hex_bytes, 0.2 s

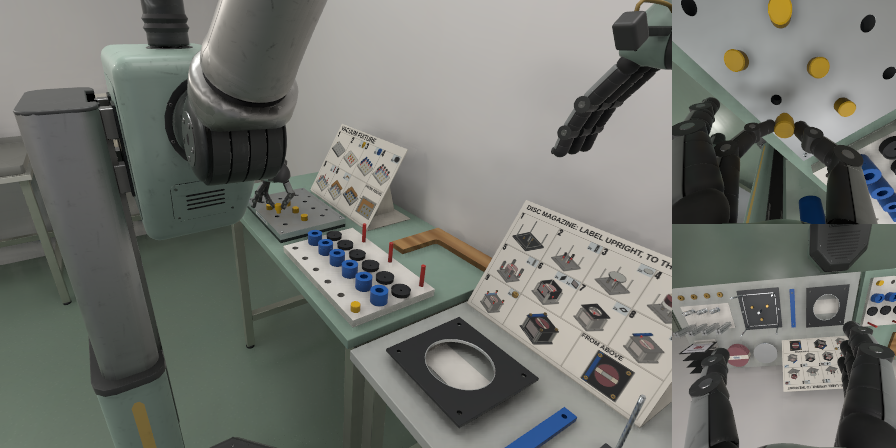R 312 122 401, 0 100 0, -50 0 87, 126, tips 0 -75 145, 23 74 147, 0 74 147, -23 74 147. L -191 557 1264, -1 100 0, 97 1 -26, 18, tips 0 19 144, 23 -78 145, 0 -17 146, -23 -79 145. Base. Camera 622, 0 45 89, 100 -1 0

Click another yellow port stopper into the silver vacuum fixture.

80080080080080080000080080080080080080080080080080080080089378A865800800800F87800800800800800800800800800800800800800800800
